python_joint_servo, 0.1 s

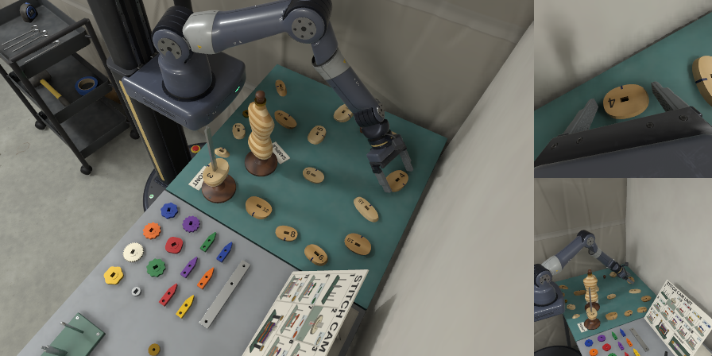R joints -18 75 63 -86 21 -71, 735 130 20, 69 -16 -71, -23 -97 0, 100. Torso joints 590. Base. Camera 727 -592 986, -28 44 -85, 84 55 1
arm.servo_j([-0.309, 1.308, 1.099, -1.502, 0.375, -1.242])
arm.gripper.move(0.100)
torso.move(0.590)
base.move(0.000, 0.000, 0.000)

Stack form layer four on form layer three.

arm.servo_j([-0.309, 1.316, 1.096, -1.517, 0.375, -1.226])
